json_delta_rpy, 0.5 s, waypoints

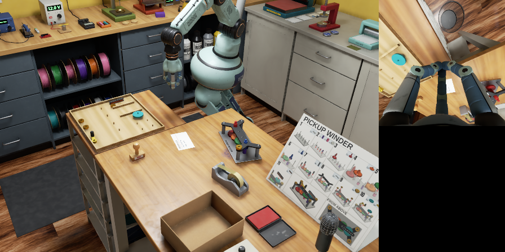R -77 -592 949, 1 1 -100, 100 3 1, 0, tips 0 -7 147, 6 3 147, -5 3 147. Base. Camera 777 -1990 1824, -40 73 -56, 88 48 1

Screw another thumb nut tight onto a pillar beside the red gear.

{"arm": {"position": {"x": -1.2, "y": -0.8, "z": -0.6}, "rotation": {"roll": 0.1, "pitch": -0.1, "yaw": 0.0}, "thumb": {"thumb_x": 0.0, "thumb_y": 9.0, "thumb_z": -4.6}, "index": {"index_x": -12.0, "index_y": -6.2, "index_z": -7.5}, "middle": {"middle_x": 13.3, "middle_y": -7.6, "middle_z": -8.7}}, "base": {"forward": -137.7, "left": -21.5, "turn_left": 0.1}}
